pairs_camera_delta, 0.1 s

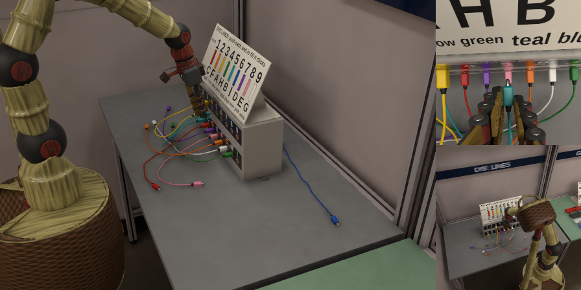R -53 -115 1574, 25 78 58, 36 48 -80, 13. Base. Camera 1737, -3 -85 -52

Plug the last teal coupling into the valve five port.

position x=+2 y=+0 z=+0 rotation rx=-0.1 ry=-0.1 rz=-0.3 grip=-13 | base forward=+0 left=+0 turn_left=+0.0
